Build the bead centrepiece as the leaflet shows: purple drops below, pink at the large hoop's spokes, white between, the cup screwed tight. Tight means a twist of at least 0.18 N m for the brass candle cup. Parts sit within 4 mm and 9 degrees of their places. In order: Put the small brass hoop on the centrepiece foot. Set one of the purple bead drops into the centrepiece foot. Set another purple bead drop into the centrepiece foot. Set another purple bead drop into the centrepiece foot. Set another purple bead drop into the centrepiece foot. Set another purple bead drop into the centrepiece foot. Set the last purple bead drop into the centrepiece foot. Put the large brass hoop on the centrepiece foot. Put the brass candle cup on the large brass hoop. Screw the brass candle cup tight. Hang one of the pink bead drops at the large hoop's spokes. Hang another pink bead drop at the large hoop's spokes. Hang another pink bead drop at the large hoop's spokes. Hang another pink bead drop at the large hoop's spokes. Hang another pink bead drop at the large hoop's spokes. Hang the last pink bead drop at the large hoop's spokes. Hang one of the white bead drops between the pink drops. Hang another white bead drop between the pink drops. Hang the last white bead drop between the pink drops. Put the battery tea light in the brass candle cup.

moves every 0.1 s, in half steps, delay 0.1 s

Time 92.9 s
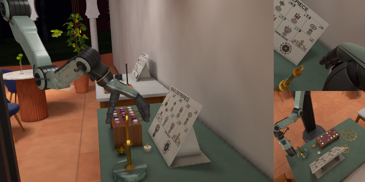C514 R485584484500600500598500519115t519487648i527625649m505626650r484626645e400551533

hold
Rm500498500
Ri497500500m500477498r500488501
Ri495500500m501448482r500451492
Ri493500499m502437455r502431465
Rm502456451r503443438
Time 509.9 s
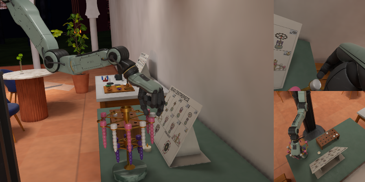C514 R511585500503600499589497455018t519530649i520582650m509552584r487549575e405535553

Ri500501500m499500503r500499503
hold
Rm500501502r500500501
Rt500499500m500501502
R500490502
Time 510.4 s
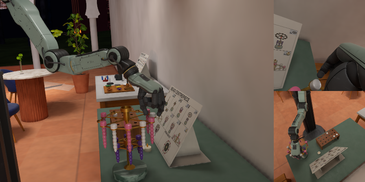C514 R511585500503600499589497455020t519528648i520584650m508551588r487548579e405535553

R500478502
R499462504
R494450513
R482456537500502502500
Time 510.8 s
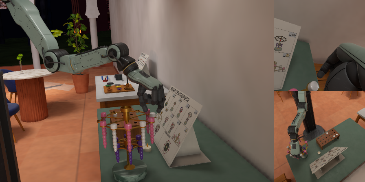C514 R511580500503600499589497455021t519528648i520584650m508552590r487548580e405535553

R471468561500504502500
R467484574500504500500
R464496579500504500500
R462504581500504502500
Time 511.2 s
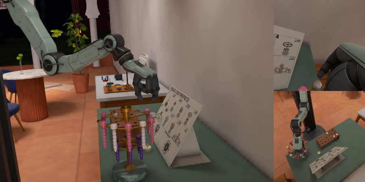C514 R505572512504600499588496453021t519528648i520584650m508552590r487548580e400540559

R462510581500504502500
R464514581500504502500
R464516581502504502500
R464516579502504502500
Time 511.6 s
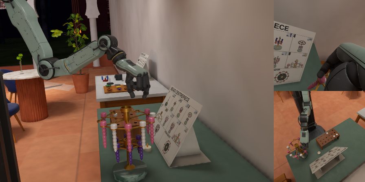C514 R497574530503600498586496450021t519528648i520584650m508552590r487548580e390547569

R462518577500504502500
R463522577
R465524574502502502500
R465524574502502502500
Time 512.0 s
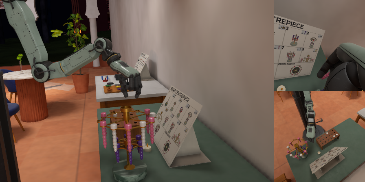C514 R488578547503600498585496447021t519528648i520584650m508552590r487548580e379551577

R467526574500502500500
R467530572500502500500
R465534572502502502500
R467534572502502502500
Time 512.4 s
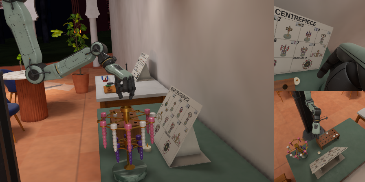C514 R481584563503600498584496445021t519528648i520584650m508552590r487548580e369553582

R468534570500502500500
R468538570500502500500
R466542570
R466546568
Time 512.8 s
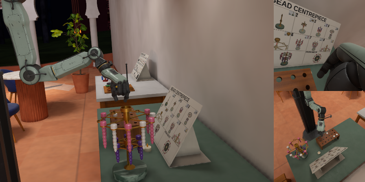C514 R473592579503600498583496444021t519528648i520584650m508552590r487548580e360554583

R466550564502502502500
R469554560
R474558553
R485560533
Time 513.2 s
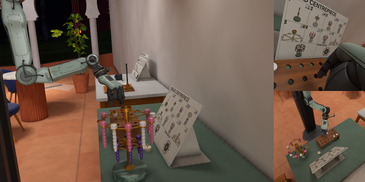C514 R466603594503600498582497443021t519528648i520584650m508552590r487548580e355554583

R494558515
R499542506
R500524502
R500510500
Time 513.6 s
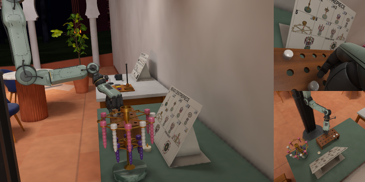C514 R464615599502600498582497443021t519528648i520584650m508552590r487548580e354554583

hold
hold
hold
R500502500t501501500
Rt500505499i500496499m500500498r500500498
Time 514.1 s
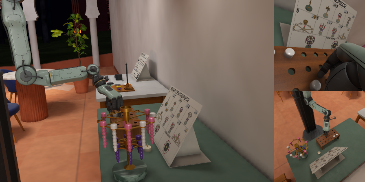C514 R464616599502600499582497443021t519528648i520584650m508552590r487548580e354554583

R498502500t500502500i500498500m500501500r500500501
R498502500t500502500i500498500m500500499r500501500
R500502500t500498501i500502501m500500501r500500501
Rt500502501i500498501m500500501
Rt500503500i500496500
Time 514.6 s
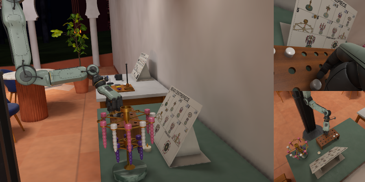C514 R463616599502600499582497443017t519531648i520583650m508552589r487549579e354554583

Rt500504500i500494500
Rt500505500i500494500
Ri500495500
Rt500505500i501494500
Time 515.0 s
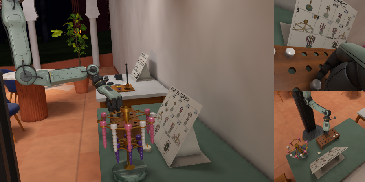C514 R463616599502600499582498443013t519533649i520578650m508552589r487548580e354554583

Rt500506500i501494500
Rt500506500i500498500
Rt500504499i500496499
Rt501508497i501492497m500500497r500500497
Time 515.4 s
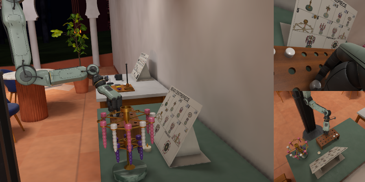C514 R463616599502600499582498443008t519535650i521574651m508552590r487548580e354554583

Rm500500496r500500496
Rt501509498i502491498
Ri501492498m500500496r500500496
Rm500500496
Rm500500496r500500497
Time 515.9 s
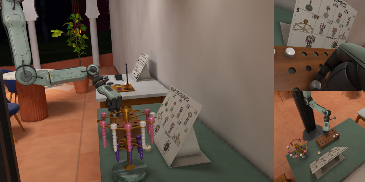C514 R463616599502600499582498443008t519536649i521572651m508552585r487548575e354554583

Rm500500496r500501497
hold
R500502500m500501497r500501498
R500492500
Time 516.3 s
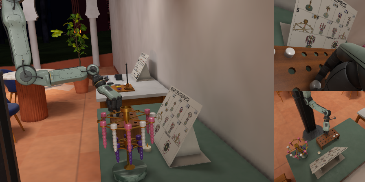C514 R463616599502600499582498443008t519536649i521572650m508553580r487549571e354554583

R500480500r500502498
R500458500
R500440500
R500426502
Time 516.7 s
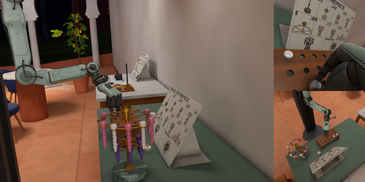C514 R464611599502600499582497443008t519536649i521572650m508554578r487551569e354554583

R500416502
R502412498
R502414489
R502418475
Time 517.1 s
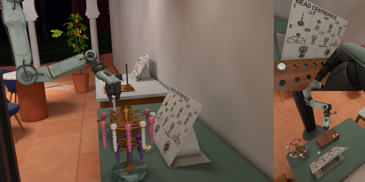C514 R463593599503600499582497443008t519536649i521572650m508554578r487551569e355554583

R500424462
R498434448500498500500
R498442436
R497452428498498500500
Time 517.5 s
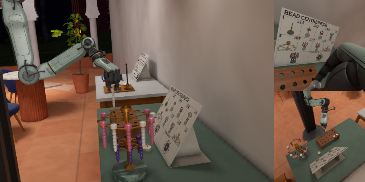C514 R463577591503600499582497444008t519536649i521572650m508554578r487551569e358554584

R498458423498496500500
R498462421498496500500
R496466422498496500500
R495470418
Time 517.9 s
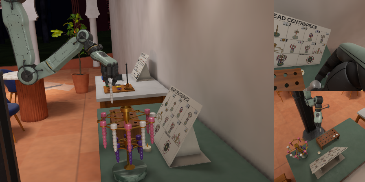C514 R463567574503600499584497446008t519536649i521572650m508554578r487551569e359554583

R495472414500498500500
R495472414500496500500
R497474415498496500500
R497478417498496500500
